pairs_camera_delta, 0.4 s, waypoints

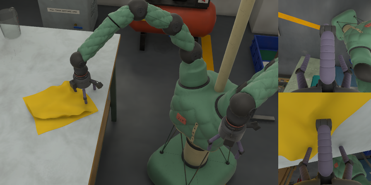R -274 13 1613, 0 66 75, -18 -74 65, 102. L 311 203 1165, -4 68 74, -64 -58 50, 102. Camera 2027, 4 -68 -73

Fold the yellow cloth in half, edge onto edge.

R: position x=-27 y=-6 z=+9 rotation rx=+1.6 ry=-14.2 rz=-15.8 grip=+1 | L: position x=+0 y=+0 z=+0 rotation rx=+0.0 ry=+0.0 rz=+0.0
